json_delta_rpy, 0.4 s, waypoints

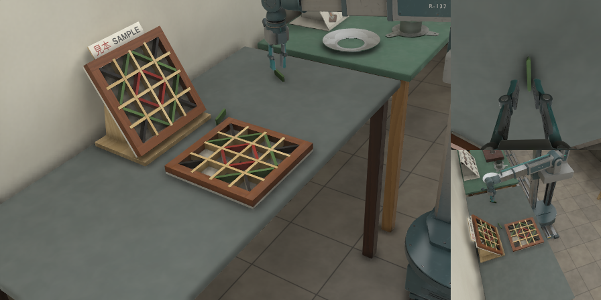R 125 -688 56, 1 0 -100, -84 54 -1, 24. Camera 1592 309 910, -63 -54 -56, -61 79 -9

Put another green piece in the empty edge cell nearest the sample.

{"arm": {"position": {"x": -7.1, "y": -0.8, "z": -32.8}, "rotation": {"roll": 0.2, "pitch": 0.5, "yaw": 0.0}}}
